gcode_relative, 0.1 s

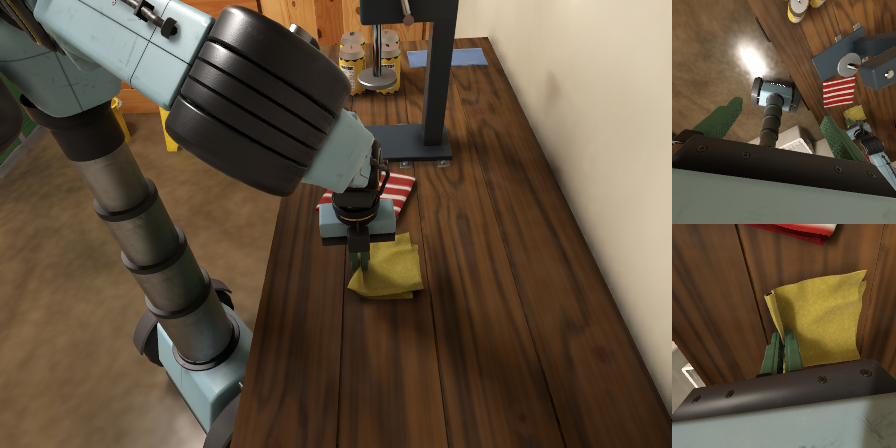R 220 -449 921, 1 0 -100, 76 -65 1, 5. L 421 -1 1375, 0 0 -100, 0 -100 0, 110. Camera -87 -791 1484, 43 55 -71, 74 -67 -7

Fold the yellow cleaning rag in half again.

T1 G91 G1 X0.0 Y0.0 Z0.0 A0.0 B0.0 C0.0 S19.5
